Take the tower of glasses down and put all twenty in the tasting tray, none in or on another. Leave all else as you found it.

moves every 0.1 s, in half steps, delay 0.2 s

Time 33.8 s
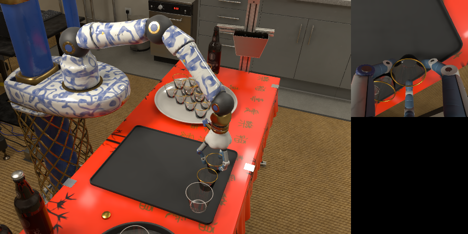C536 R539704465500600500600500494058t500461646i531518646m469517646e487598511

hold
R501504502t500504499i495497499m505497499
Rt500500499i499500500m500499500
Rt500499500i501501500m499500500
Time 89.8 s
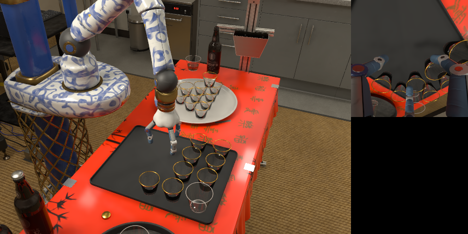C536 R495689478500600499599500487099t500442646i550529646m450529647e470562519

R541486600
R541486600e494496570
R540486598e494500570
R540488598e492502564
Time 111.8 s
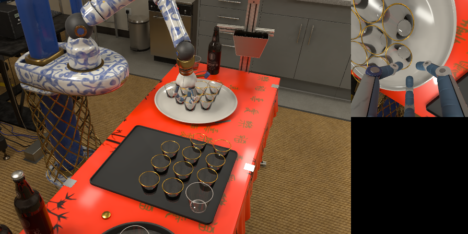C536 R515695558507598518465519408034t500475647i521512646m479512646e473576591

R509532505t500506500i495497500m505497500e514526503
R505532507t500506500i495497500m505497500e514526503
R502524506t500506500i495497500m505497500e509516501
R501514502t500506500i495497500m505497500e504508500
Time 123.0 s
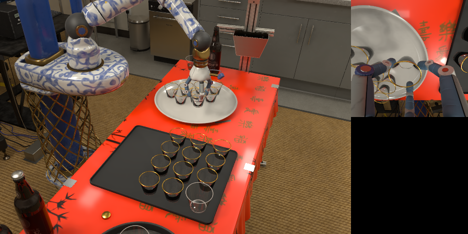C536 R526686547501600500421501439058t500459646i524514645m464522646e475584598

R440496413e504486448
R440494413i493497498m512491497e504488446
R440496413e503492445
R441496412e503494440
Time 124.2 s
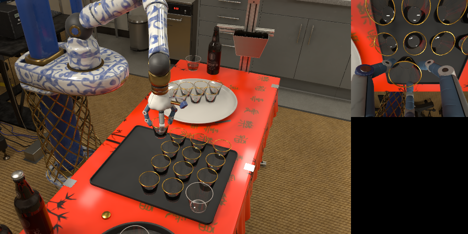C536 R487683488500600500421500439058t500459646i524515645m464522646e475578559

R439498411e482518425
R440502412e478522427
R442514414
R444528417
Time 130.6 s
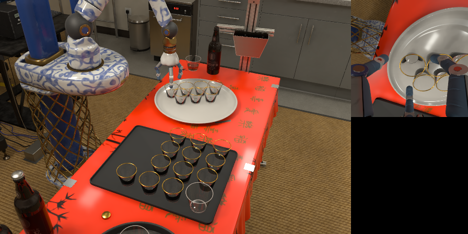C536 R495694598500600500592500462100t500442647i550529647m449529647e453561609

hold
hold
hold
hold
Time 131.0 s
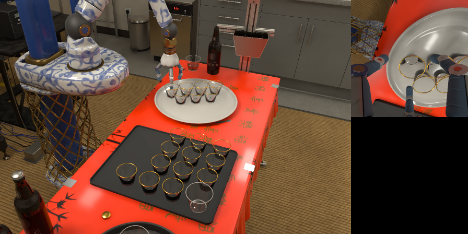C536 R495694598500600500592500462100t500442647i550529647m449529647e454562609

hold
hold
hold
R494516496t500506500i496498500m505497500
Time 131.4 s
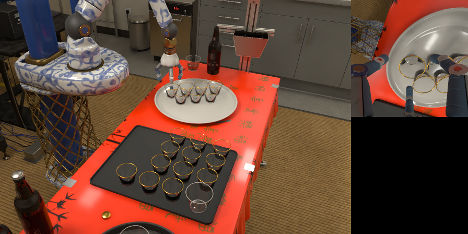C536 R495694598500600500592500462100t500442647i550529647m449529647e454562609

R490530496t500511500i491495500m510495500
R494534496t500511500i491494500m510494500
R499530498t500507500i490494500m510494500
R500520500t500506500i490494500m510494500
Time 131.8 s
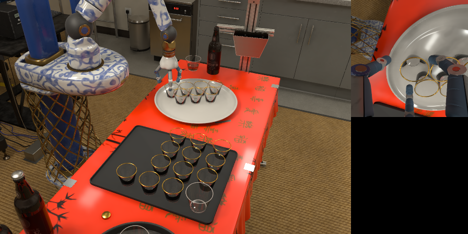C536 R494699598500600500592500462086t500450647i545526647m456526647e456564608

R500508500t500510500i489494500m510494500
Rt500512500i501501500m499501500
R498502501t500512500
Rt500513500i502502499
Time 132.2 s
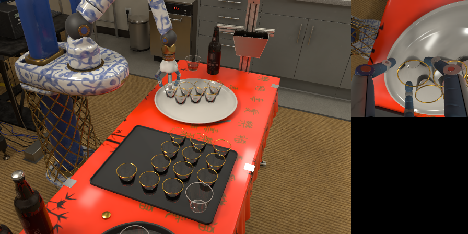C536 R494702597500600500592499462067t500461647i538520647m463520647e459566608

Rt500513500
Rt500507500i498499500m502499500
Rt500501498i492496499m507496499
Rt500502497i487493497m513493497
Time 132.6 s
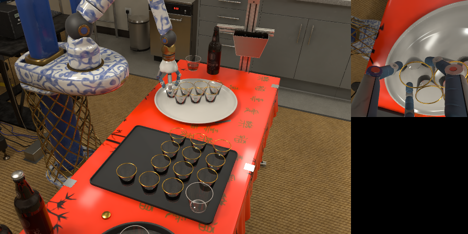C536 R494703598500600500592500462061t500475647i540523647m461522647e459567608

Rt500505497i486492497m514493497
Ri487494498
Ri488495498
R499496498i488496498m512496498
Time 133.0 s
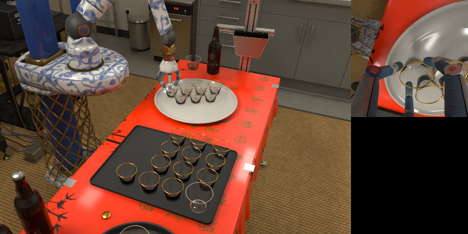C536 R494703598500600500592500462057t500476646i538520646m463520646e459566608

R499484498
R499468498
R497440493
R497416482
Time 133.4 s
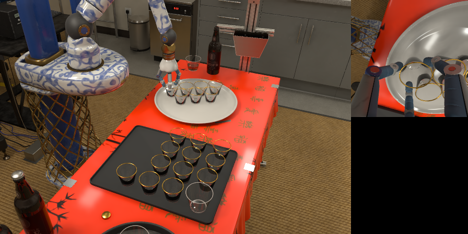C536 R494700597500600500592500461056t500476646i538520646m463520646e458565608

R489412459501496502500
R485422437499494503500
R480444415498492501500e470462458
R476466402498490501500
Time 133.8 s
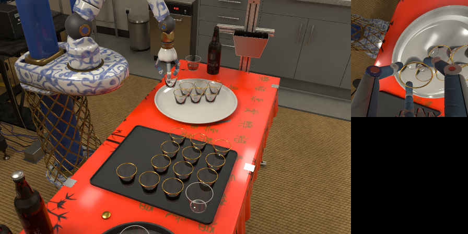C536 R492683591501600501593500463056t500476646i538520646m463520646e449555604

R476488395499490503500
R475502393499490503500
R475508393498488501500
R475510393500488500500
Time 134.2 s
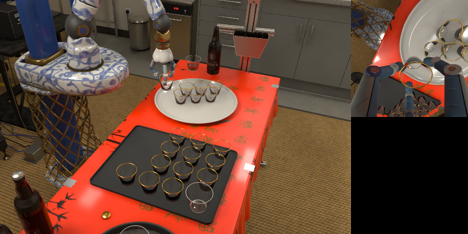C536 R487677570500600500595500470056t500476646i537520646m463520646e445548593

R475512393500488500500
R475512393498490501500e521510441
R474512396498490501500e520514444
R474512396498488501500
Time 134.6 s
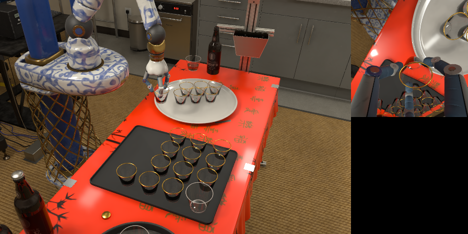C536 R482680546500600501598500479056t500476646i537520646m463520646e449548578

R475512393498488501500
R475510393498490501500
R474510396498490501500
R476512395499488498500
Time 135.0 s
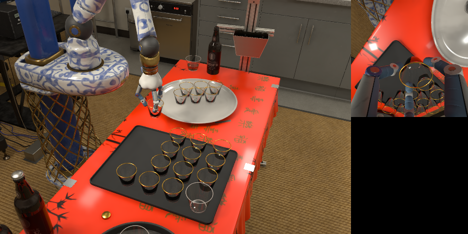C536 R477682523500600501599501488056t500476646i537520646m463520646e453551563

R475512393499488498500
R473512394498490501500e505532435
R474518396498490501500e505538435
R477526399497490499500e501542430
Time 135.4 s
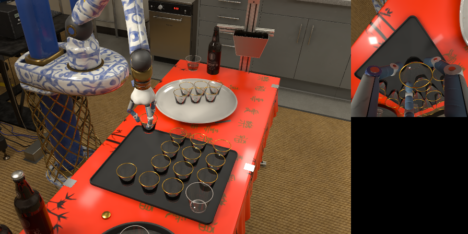C536 R471685500500600501600500496056t500476646i537520646m463520646e453556547

R477538403497494499500
R480550415497496499500t500504499i488495498
R487558443
R493558468
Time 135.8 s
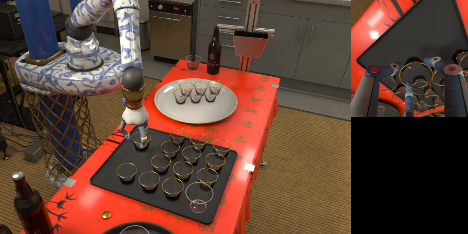C536 R466692478500600501600500502056t500476646i537520646m463520646e454566532

R497544488
R499526498
R501512502
R501504502500500500500
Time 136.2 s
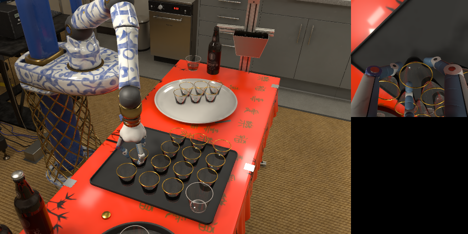C536 R465703472500600500600500503057t500476646i538520646m463520646e455576522

hold
hold
Rt500502499i494498499m506498499
R501500502t500499500i499500500m500500501
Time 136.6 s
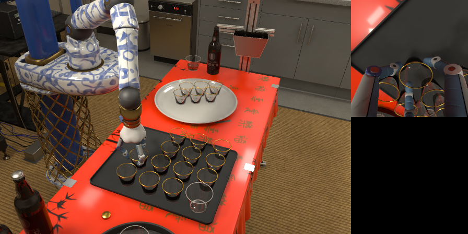C536 R465704472500600500600500503056t500475646i537520646m463520646e455577521

Ri501501500m499501500
Rt500499500i501501500m499501500
R500500500t500498500i502501500m499501500
Rt500497500i502501500m498501500
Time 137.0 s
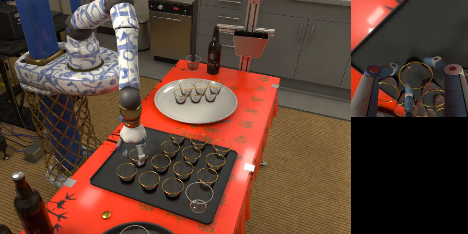C536 R465704472500600500600500503060t500474646i539521646m461520647e455577521

Rt500487500i507505500m493505500
R500498500t500478500i511507500m489508500
R500486500t500476500i514509500m487509500
R500472500t500482500i511507500m489507500
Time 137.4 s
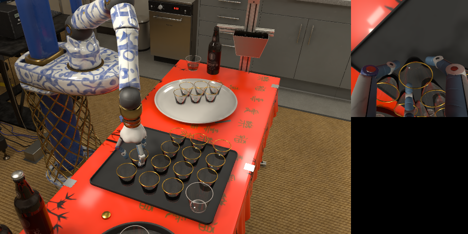C536 R465704472500600500600500503073t500465646i544524646m457523647e455577521

R502458504i505504500m494504500
R504454509t500496500i500501500m499501500
R512466530500502500500i498499500m502499500
R520482554500506500500i497498500m504498500e516476543
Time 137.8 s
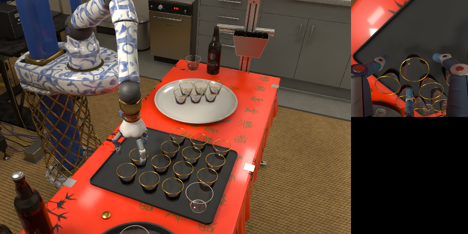C536 R465697472500600500600500503106t500443646i555532647m445531647e454573524

R530492576500516500500i496498500m504498500
R536496587500526500500
R533498584503532501500
R530498576503536501500
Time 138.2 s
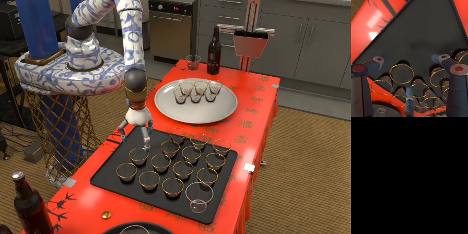C536 R470693485500600499600500494102t500442646i552530647m449530647e456567533

R529498575500536500500
R529498575500534500500
R529498575502534499500
R528498573502534499500e517496562
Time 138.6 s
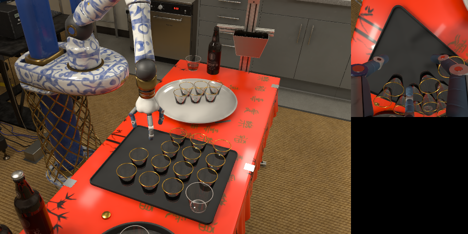C536 R477693502500600499595500468100t500442646i551529647m449529647e460564545

R528498573500536500500e517498567
R529498575500536500500
R528498573502534499500
R529498575502534499500
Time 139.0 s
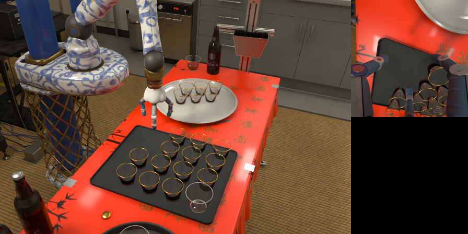C536 R483692519500600499583500444100t500442646i551529647m449529647e464562559

R529498575500534500500
R528498573500534500500
R528498573500534500500
R529498575502536499500e501510569
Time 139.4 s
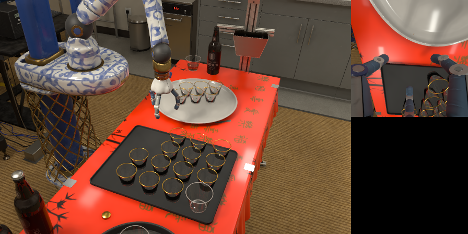C536 R489692535500600499565500424100t500442646i551529647m449529647e465562573

R529498575502536499500
R528498573500534500500
R528498573500534500500
R530498576502534499500
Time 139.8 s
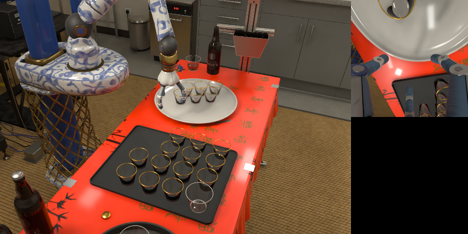C536 R495692551500600500542500409100t500442646i551529647m449529647e465563588

R532500582502532499500
R533502584500526500500
R529504575500516500500
R521506556500508500500e492518538
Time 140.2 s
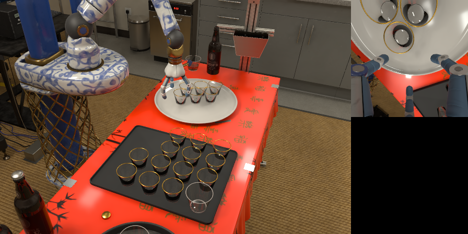C536 R502692569500600500519500402100t500442646i551529647m449529647e462566601

R513512531e498516522
R505516511e507512506
R501510502e506504498
R500502500e501500497
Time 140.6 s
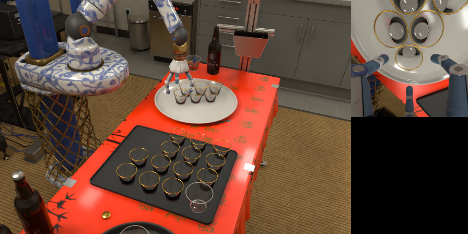C536 R506694579499600499513499401100t500442646i551529647m449529647e461570610

hold
hold
hold
R501516502t500503500i495497500m504498500
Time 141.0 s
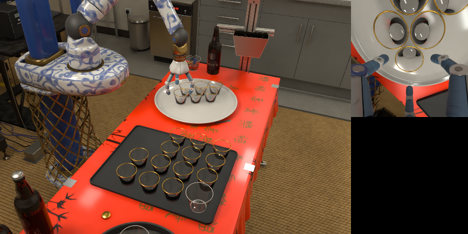C536 R506694579500600500513500401100t500442646i551529647m449529647e462571610

R503530501t500509500i490494500m509495500
R503534501t500509500i490494500m510494500
R500530500t500508500i490494500m510494500
R497520499t500505500i490494500m510494500
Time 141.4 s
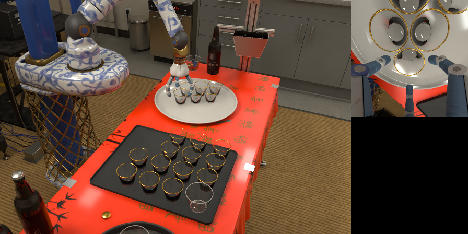C536 R506699580499600500513500401087t500448646i544526647m455526647e463573610

R500510500t500508500i490494500m510494500
Rt500504500i497498500m511494500
R500500500t500499500i502501500m511494500
Rm511494500
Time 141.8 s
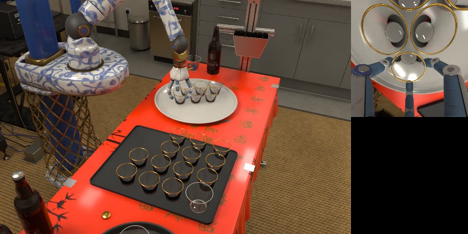C536 R506703580500600500513500401066t500455647i535521647m467519647e466576609

Rm511493500
Rt500503500i497497500m502499499
Rt500507499i491495498m504498497
Rt500511498i487492497m507496495
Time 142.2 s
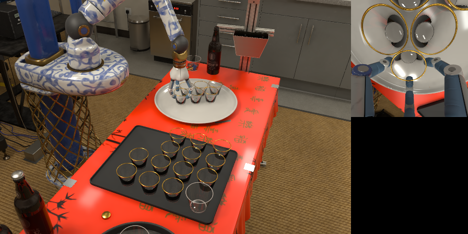C536 R506703580500600500513500401061t500453647i538522647m478512648e466576609

Ri487492497m509495496
Ri489492497
hold
hold
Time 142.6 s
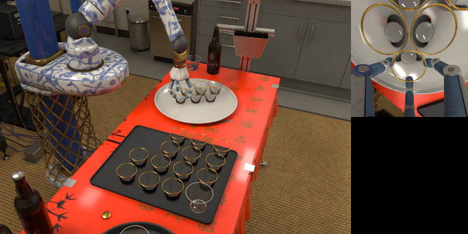C536 R506703580500600500513500401057t500456646i535521646m479512646e466576609

R500486500m508496497
R498470496
R492450482
R484438461500502500500e475458487
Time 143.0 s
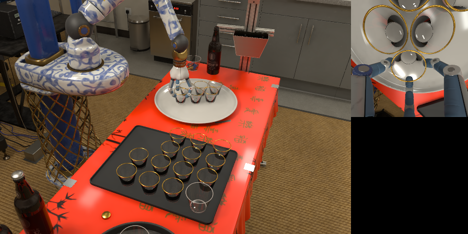C536 R506702580500600500513500401057t500456646i534521646m479512646e465575609

R476444436500506500500e483460475
R467460416501510502500e495468461
R465476406501516502500e506480452
R464486402500518500500e511486448
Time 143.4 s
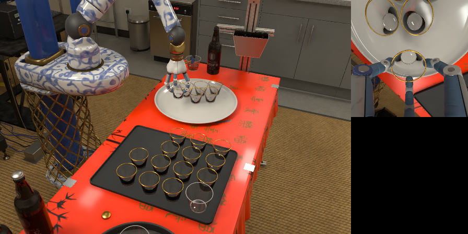C536 R502689569500600500510500401057t500456646i534521646m479512646e461566606

R464492402500520500500e514494446
R463496401498520501500
R463498401498520501500
R462498403500520500500
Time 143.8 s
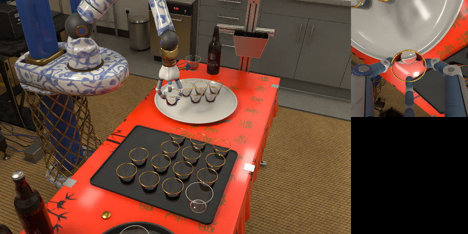C536 R494686548500600501496501400057t500456646i534521646m479512646e463563594

R462496403500520500500
R463496401498520501500e519514442
R463500401498520501500m507497498e519520442
R464504402498520501500
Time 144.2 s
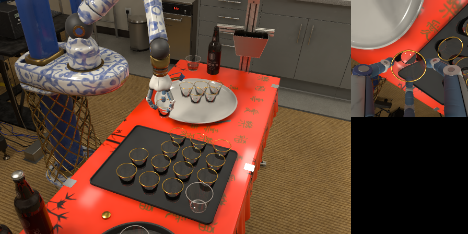C536 R486685526501600501481501402057t500456646i534521646m479512646e466563580

R464510402500518500500
R463520405500518500500
R466540414498514501500
R473556431498508501500e519554431
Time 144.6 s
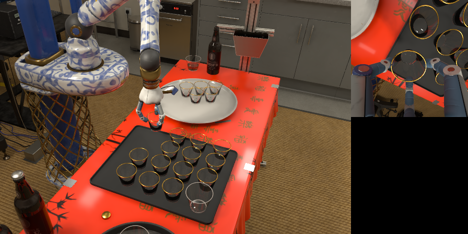C536 R478687504500600501467501406057t500456646i534521646m478512646e470568565

R483562455e517552447
R493558479
R498542494
R500526500
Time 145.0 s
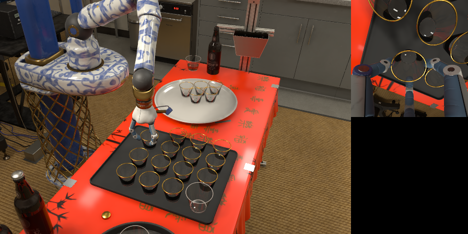C536 R473699491499600501462501408057t500456646i534521646m478512646e473579550

hold
R501504502
hold
hold
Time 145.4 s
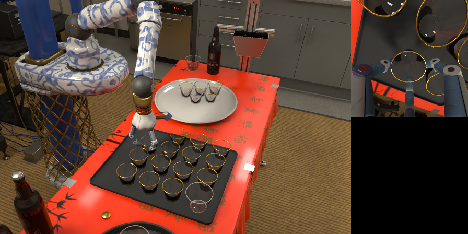C536 R473704491500600500462500408056t500456646i534521646m479512646e474583547

R500500500t500506499i493495499m505497498
Rt500502500i498498500m502499500
Rt500499500i501500500m499500500
Rt500499500i501500500m499501500
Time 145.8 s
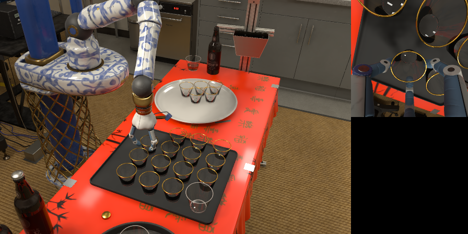C536 R473704491500600500462500408057t500456646i534521646m479512646e474582547

Rt500498500i501501500m498501500
Rt500498500i502501500m498501500
Rt500495500i505502500m494504500
R500496500t500490500i510504500m484509500
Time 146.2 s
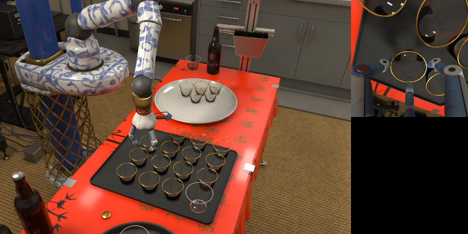C536 R473704491500600500462500408061t500453646i535523646m477514646e474583547

R500484500t500486500i514507500m476514500
R501470502i510505500m480512500
R502458504t500496500m487507500
R505454511t500501500
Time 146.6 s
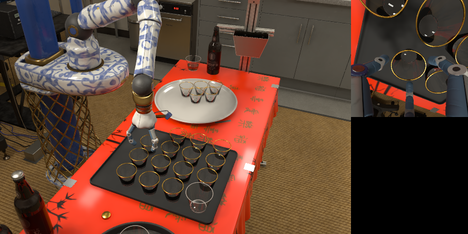C536 R473702491500600500462500408092t500441646i547528646m458524647e474582548

R514468538500496500500t500503501
R523484564500492500500e501478554
R529492581500482500500t500502500e500478563
R532496586500470500500e494476559
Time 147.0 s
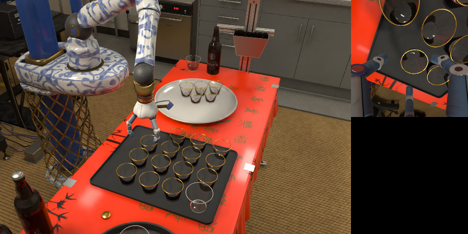C536 R475694495500600500463500407101t500440646i550529646m450529647e472575553

R530498583503464501500e492478553
R528498577503464501500
R526500574500464500500
R526498574500462500500
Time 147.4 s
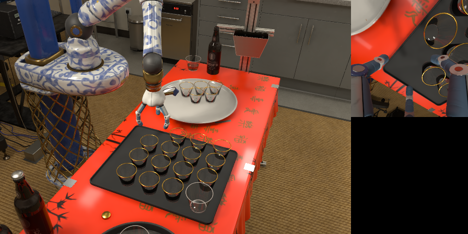C536 R482693515500600500486500401099t500442647i550529646m450529647e471570566

R528498573500462500500
R526498574501464502500
R526498572503464501500
R526498572502464499500e489492541
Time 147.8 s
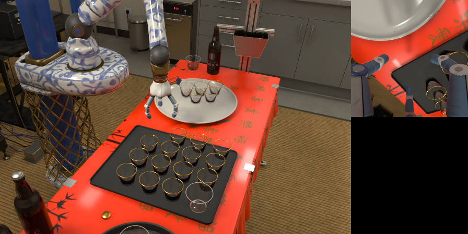C536 R488693531500600499514499401099t500442647i550529646m450529647e468566576

R528498573500464500500
R528498573500464500500
R526498572502464499500
R526498572502462499500
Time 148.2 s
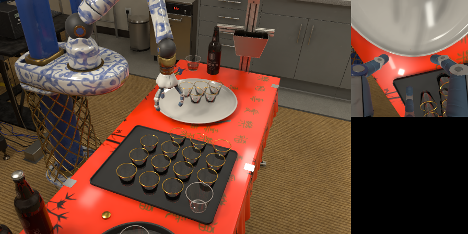C536 R494692547500600500541500409099t500442647i550529646m450529647e466564586

R528498573500464500500
R528498573500464500500
R526498574500464500500
R526496574500464500500e490506539
